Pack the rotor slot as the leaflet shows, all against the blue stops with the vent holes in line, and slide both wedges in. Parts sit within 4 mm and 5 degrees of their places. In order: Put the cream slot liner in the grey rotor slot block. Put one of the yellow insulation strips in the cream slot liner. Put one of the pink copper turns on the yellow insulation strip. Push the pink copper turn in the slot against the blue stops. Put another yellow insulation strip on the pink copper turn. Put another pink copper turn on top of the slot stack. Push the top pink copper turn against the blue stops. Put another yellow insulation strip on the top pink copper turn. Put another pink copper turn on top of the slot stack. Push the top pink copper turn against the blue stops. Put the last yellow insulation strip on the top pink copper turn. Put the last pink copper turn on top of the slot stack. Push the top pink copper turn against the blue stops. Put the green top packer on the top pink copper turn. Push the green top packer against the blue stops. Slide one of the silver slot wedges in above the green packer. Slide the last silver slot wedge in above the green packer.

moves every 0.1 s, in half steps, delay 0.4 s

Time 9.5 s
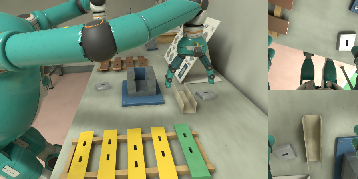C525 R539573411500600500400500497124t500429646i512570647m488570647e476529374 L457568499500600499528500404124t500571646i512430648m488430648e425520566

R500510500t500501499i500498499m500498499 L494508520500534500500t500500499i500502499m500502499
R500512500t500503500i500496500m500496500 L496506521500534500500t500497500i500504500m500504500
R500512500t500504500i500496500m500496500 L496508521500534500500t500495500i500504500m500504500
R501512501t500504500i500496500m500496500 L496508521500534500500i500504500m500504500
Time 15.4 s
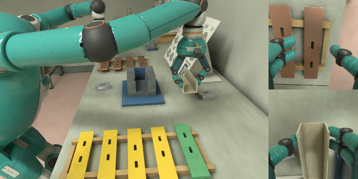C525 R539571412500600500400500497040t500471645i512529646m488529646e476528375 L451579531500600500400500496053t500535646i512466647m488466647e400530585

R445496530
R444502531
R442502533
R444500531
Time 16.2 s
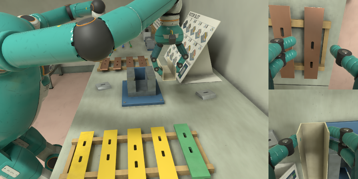C525 R520565423501600500400501497040t500471645i512529646m488529646e473527367 L451579531500600500400500496053t500535646i512466647m488466647e400530585

R455506520e496492493
R465508510e497496494
R473508504e499502496
R483508503
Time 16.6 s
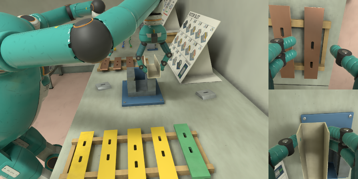C525 R510565428501600500400501496040t500471645i512529646m488529646e473527366 L451579531500600500400500496053t500535646i512466647m488466647e400530585

R490504501
hold
hold
R500500500
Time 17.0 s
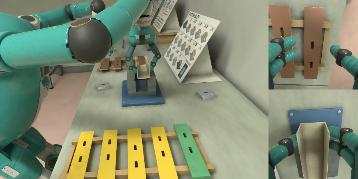C525 R502567431500600500400500496040t500471645i512529646m488529646e472527365 L451579531500600500400500496053t500535646i512466647m488466647e400530585

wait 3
R500502500
R500504500503498500500
R501506499506498500500
R501508499506498500500
R500512500
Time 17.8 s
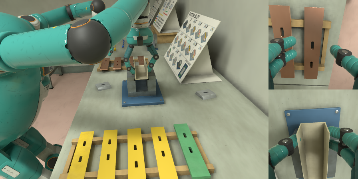C525 R500567431500600500400500496040t500471645i512529646m488529646e472527364 L451579531500600500400500496053t500535646i512466647m488466647e400530585

R500514500
R500512500
R500512500
R500512500
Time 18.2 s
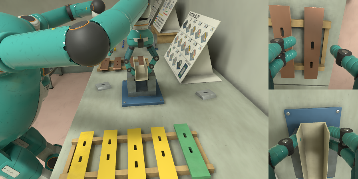C525 R500569431500600503400500495040t500471645i512529646m488529646e471528363 L451579531500600500400500496053t500535646i512466647m488466647e400530585

R499512501
R499512501
R500512500
R500510500
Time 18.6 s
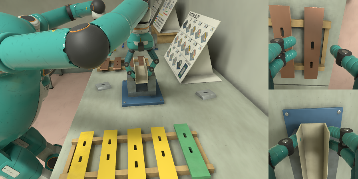C525 R501572431500600503400500495040t500471645i512529646m488529646e471529362 L451579531500600500400500496053t500535646i512466647m488466647e400530585

R500506500
hold
R499502499
hold
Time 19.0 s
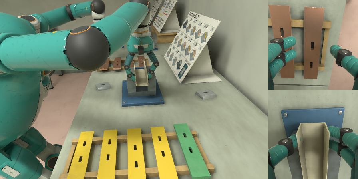C525 R501575431500600503400500495040t500471645i512529646m488528646e471530362 L451579531500600500400500496053t500535646i512466647m488466647e400530585

hold
hold
R500500500
R500502500
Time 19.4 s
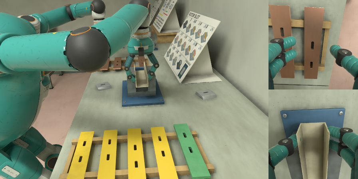C525 R500575431500600503400500495040t500471645i512529646m488528646e471531362 L451579531500600500400500496053t500535646i512466647m488466647e400530585

R500508500
R499512501
R500514500
R500514500
R499514499
